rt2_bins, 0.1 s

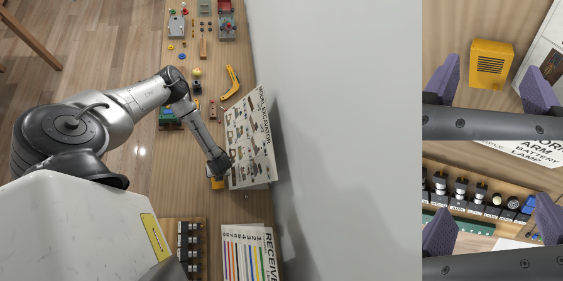R 60 -240 210, -2 -1 -100, 2 -100 1, 94. L 298 186 73, 0 1 -100, 91 -41 -1, 74. Base. Head 61 69. Camera 187 49 937, 18 31 -93, 87 -49 0

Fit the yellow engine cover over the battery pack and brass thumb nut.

0 128 128 128 128 128 128 0 127 127 126 128 128 128 55 128 128 128 128 128
